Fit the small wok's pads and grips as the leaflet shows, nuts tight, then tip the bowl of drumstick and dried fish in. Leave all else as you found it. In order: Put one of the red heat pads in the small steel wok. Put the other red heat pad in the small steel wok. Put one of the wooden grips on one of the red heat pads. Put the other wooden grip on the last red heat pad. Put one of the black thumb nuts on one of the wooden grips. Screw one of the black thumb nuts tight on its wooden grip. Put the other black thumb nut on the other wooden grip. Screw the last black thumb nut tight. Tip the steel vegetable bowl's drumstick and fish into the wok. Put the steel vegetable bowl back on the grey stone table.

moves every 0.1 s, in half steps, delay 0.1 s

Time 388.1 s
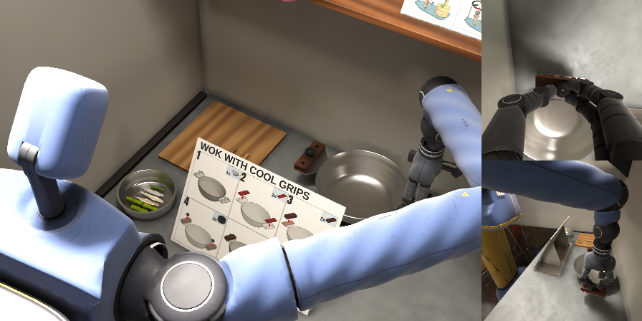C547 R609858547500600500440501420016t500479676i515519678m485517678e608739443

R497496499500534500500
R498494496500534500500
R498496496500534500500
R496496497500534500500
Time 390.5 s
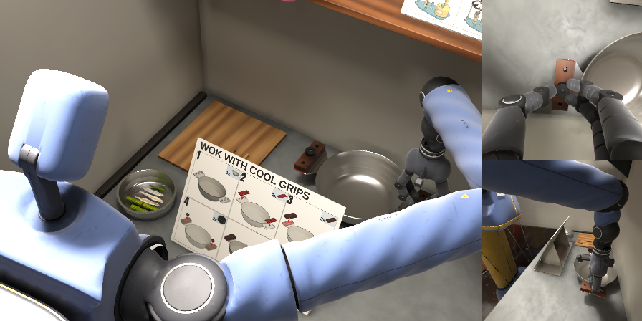C547 R609858547500600500419500558016t500479676i515518677m485517678e608739443

R497496499500512500500
R496496500500512500500
R497496499500496500500
hold
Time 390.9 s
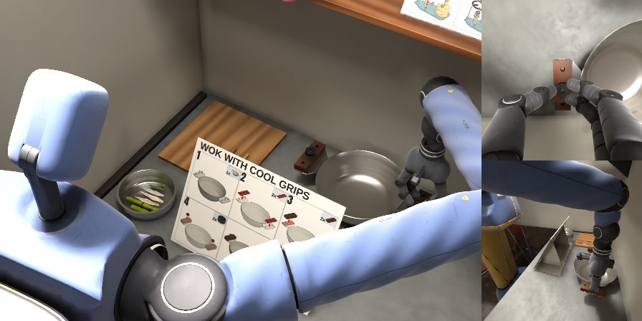C547 R609858547500600500423500564016t500479676i515518677m485517678e608739443

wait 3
Rt500507498i500496499m500495498
Rt500501500i500499500m500499500
Rt500499500i500501500m500501500
Rt500497500i500503500m500502500
Rt500497500i500503500m500503500
hold
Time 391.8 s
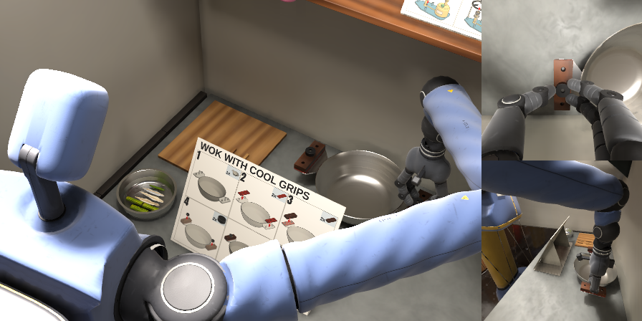C547 R609858547500600500421500562020t500477677i515520678m485519678e608739443

Rm500503500
Ri500501500m500503500
Ri500501500
R496498497i500501500
Rt500506500i500495500m500495500
hold
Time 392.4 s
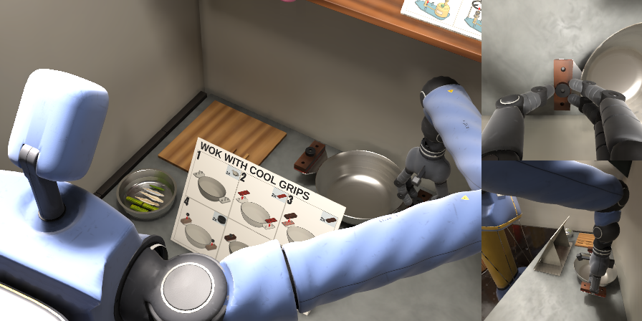C547 R609858546500600500421500562025t500475677i515523678m485523678e608739443

Rt500506500i500495500m500495500
Rt500500499i500499500m500494500
Rt500509497i500494498m500494498
Rt500517493i500488495m500489495
Rt500519492i500487495m500488495
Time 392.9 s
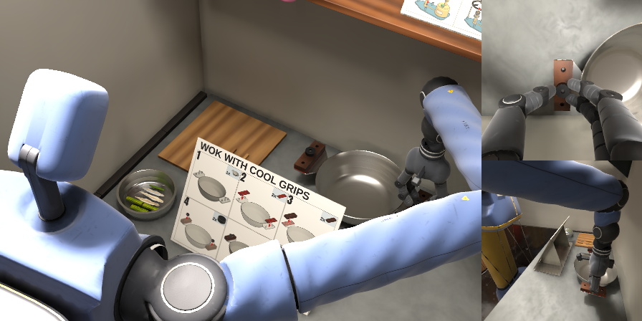C547 R609858546500600500421500562017t500479677i515519678m485518679e609740443

Rt500516493i500489496m500490496
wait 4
Rt500516494i500488496m500489496
hold
Rt500517493m500488495
Ri500487495
Rt500518492
hold
R496496500500502500500
R496496500500506500500t500520492i500485495m500486495
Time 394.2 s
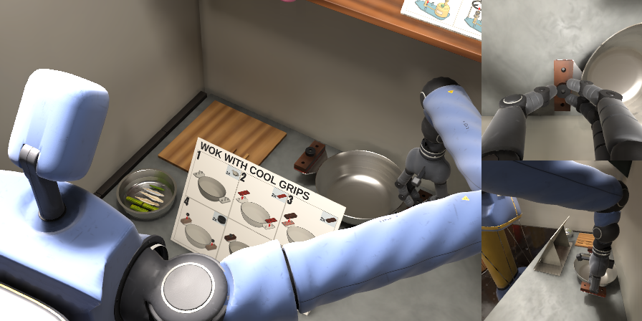C547 R609858546500600500422500562015t500480676i515518678m485517678e609740443

R496496500500508500500t500522491i500484494m500485494
R497496499500508500500
R497496499502510499500i500485494
R497496499502510499500
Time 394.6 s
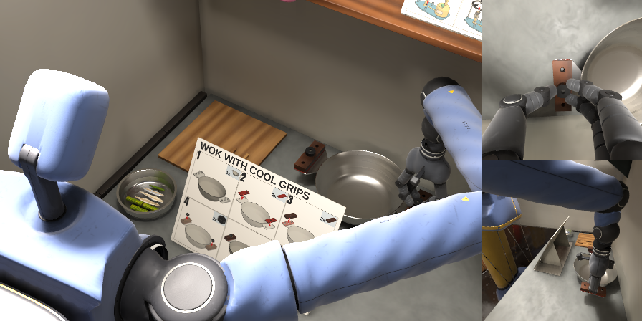C547 R609858546500600500425500566015t500480677i515517678m485517678e609740443

R497496499500510500500
R497496499499510498500
R497496499499510498500
R497496499500508500500
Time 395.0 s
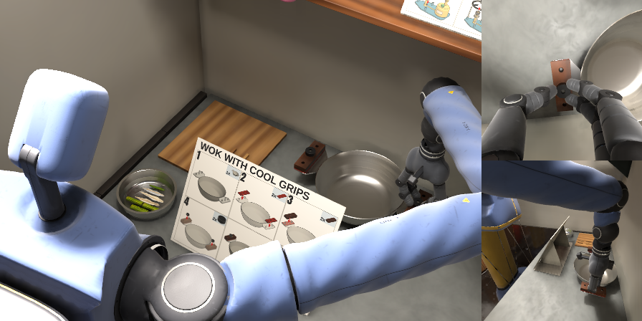C547 R609858546500600500430500571015t500480677i515517678m485518678e609741442

R497496499500506500500e498498505
R497496499500504500500e498498505
R497496499500504500500e498500505
R497496499500504500500e498500505
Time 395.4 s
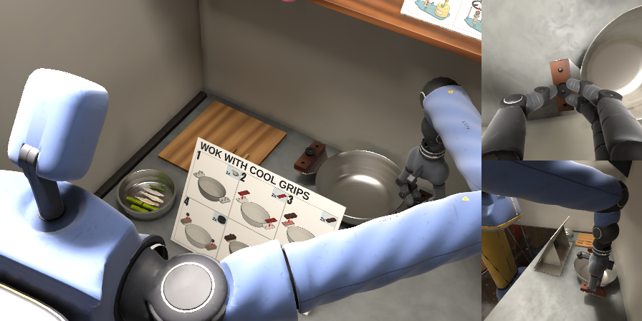C547 R609858546500600500433500574015t500481677i515517678m485518678e609740443

R496496500500504500500e498500505
R496496500500506500500e498500505
Re498500505
R497496499500504500500
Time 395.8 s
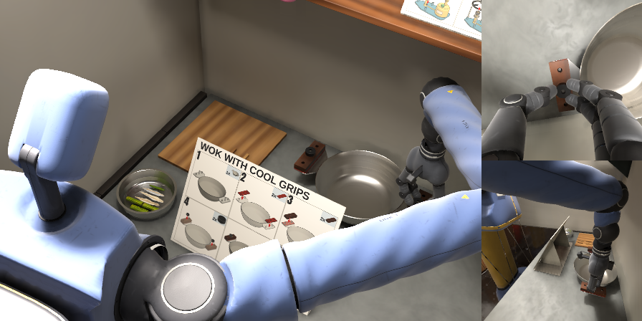C547 R609858546500600500434500576015t500480677i515517678m485518678e608739443

R497496499500504500500
R496496500502504499500e498498505
R496496500502504499500e497492506
R497496499500506500500e498500508
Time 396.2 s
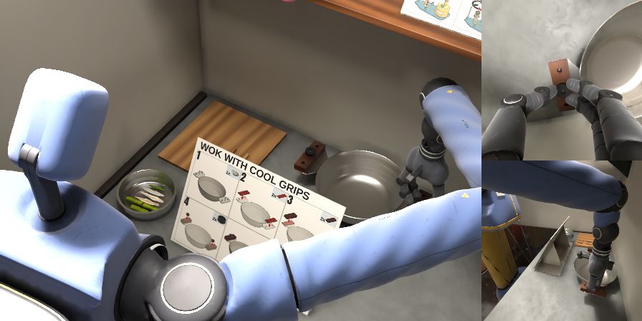C547 R609858546500600500436500577015t500480677i515517678m485518678e608738443

R497496499500508500500
R497496499500510500500
R497496499500512500500
R497496499499512498500
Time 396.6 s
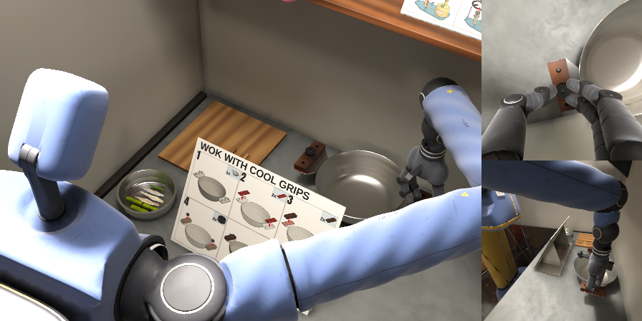C547 R609858546500600500440500580015t500480677i515517678m485518678e608737443

R497496499499510498500
R497496499500510500500
R497496499502510499500
R497496499502510499500
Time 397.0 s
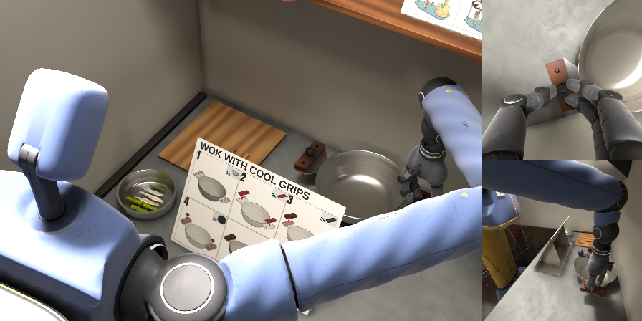C547 R609858546500600500446500584015t500480677i515517678m485518678e608738443

R497496499500508500500
hold
R496496500500504500500
R496496500500506500500
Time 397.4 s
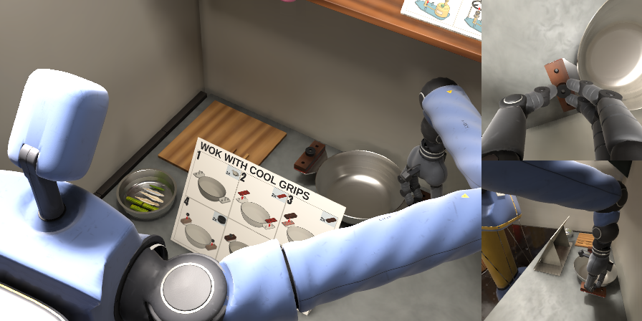C547 R609858546500600500449500586015t500481677i515517678m485518678e608738443

hold
R497496499500504500500
R497496499500506500500
hold
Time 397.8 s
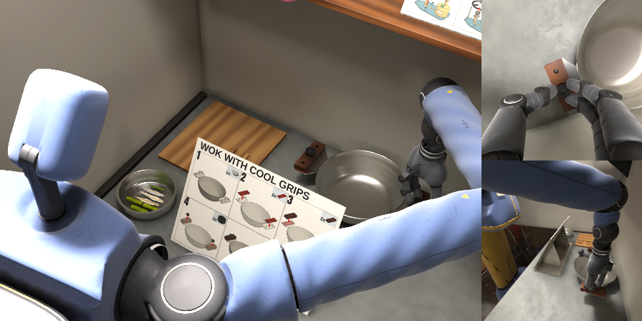C547 R609858546500600500452500587015t500481677i515517678m485518678e608738443

R497496499500504500500
R497496499500506500500
hold
R497496499502504499500
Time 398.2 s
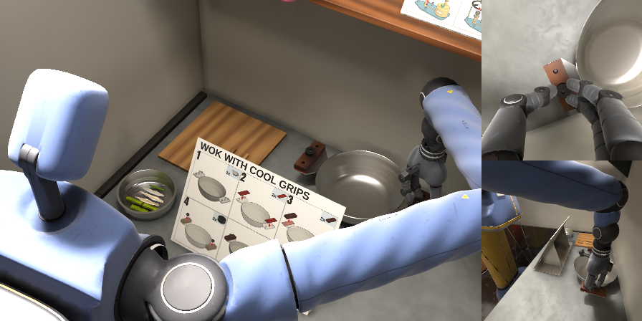C547 R609858546500600500453500589015t500481677i515517678m485518678e608739443

R497496499502504499500
R497496499500506500500
hold
R497496499499504498500
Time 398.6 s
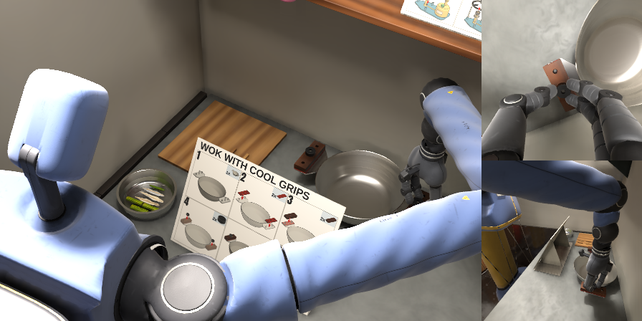C547 R609858546500600500455500589015t500481677i515517678m485518678e609739442

R497496499499506498500
R497496499500508500500
R497496499500508500500
R497496499500510500500
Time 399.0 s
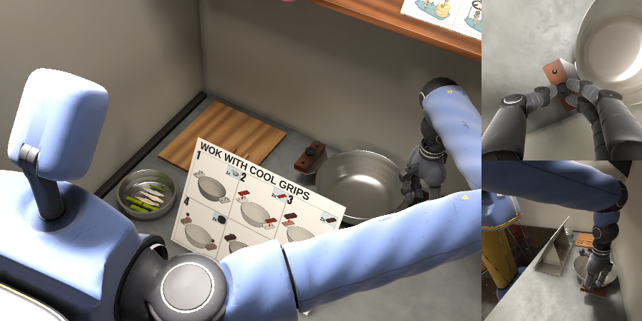C547 R609858546500600500459500591015t500481677i515517678m485518678e608739443

R497498499500512500500
R497498499500510500500
R497496499500500500500
Rt500521491m500483493
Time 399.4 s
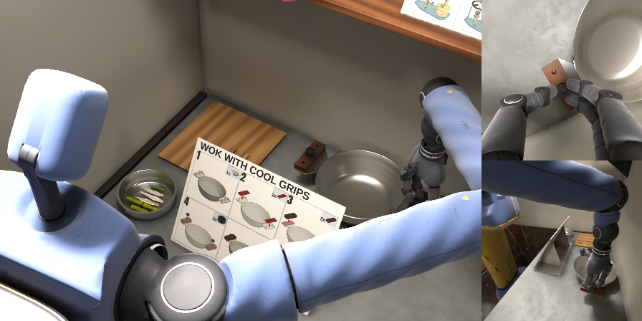C547 R609858546500600500462500592015t500481677i515517678m485518678e608739443

hold
hold
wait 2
R497496499500506500500
R497496499500510500500
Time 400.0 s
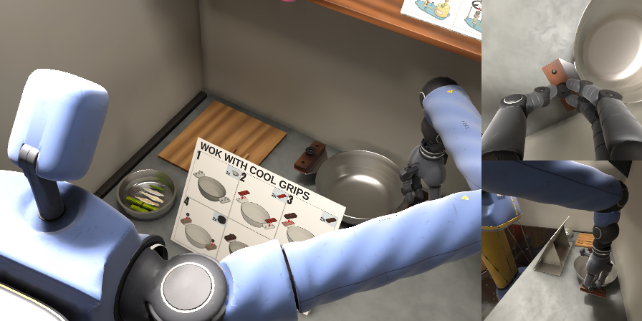C547 R609858546500600500462500593015t500481677i515517678m485518678e608739443

R497496499502510499500
R497496499502510499500
R497496499500512500500
R497496499500512500500
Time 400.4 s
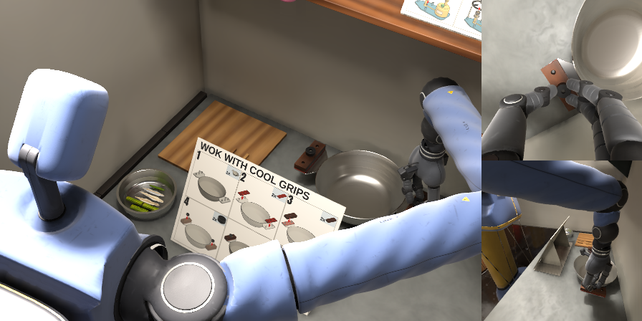C547 R609858546500600500467500594015t500481677i515517678m485518678e609740442

R497496499500512500500
R497496499500510500500
R497496499502508499500e498498505
hold
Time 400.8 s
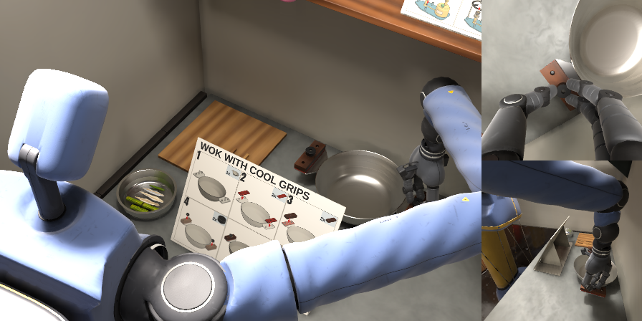C547 R609858546500600500472500596015t500481677i515517678m485518678e609740443

R497496499500508500500
R497496499500508500500
Re498500505
R498496501500506500500
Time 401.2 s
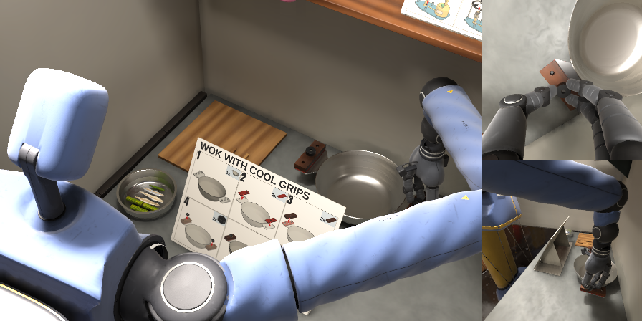C547 R609858546500600500474500597015t500481677i515517678m485518678e609739443

R498496501500508500500
R497496499502508499500e498500505
R497496499502508499500e497492504
hold
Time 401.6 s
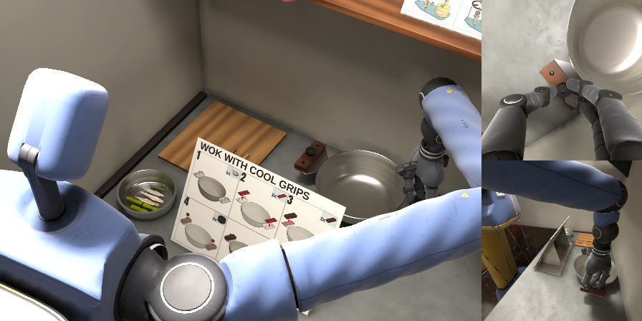C547 R608858546500600500477500597014t500481677i515517678m485518678e608737443

R498498501500508500500
hold
R497496499500500500500
hold
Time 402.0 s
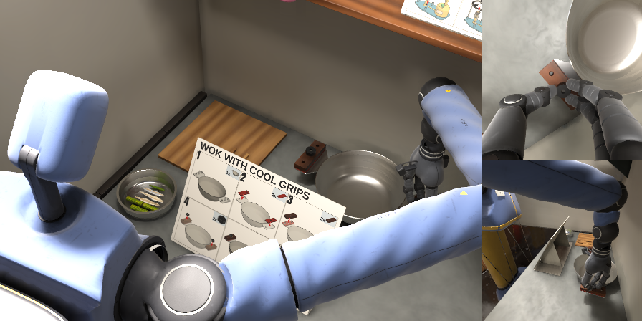C547 R608858546500600499478500597014t500481677i515517678m485518678e608737444

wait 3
Rt500520492i500486495m500484494
Rt500510497i500493498m500492498
Rt500499500i500501500m500500501
Rt500498500i500502500m500501500
Rt500497500i500503500m500502500
Rt500497499i500504500m500503499
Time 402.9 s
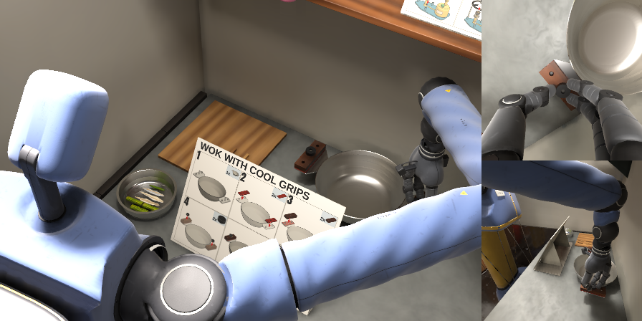C547 R608858546500600500477500597020t500477677i515519678m485520678e608737443

Rt500492499i500510500m500509499
Rt500490500i500513500m500512500
Rt500493500i500510500m500508500
Ri500504500
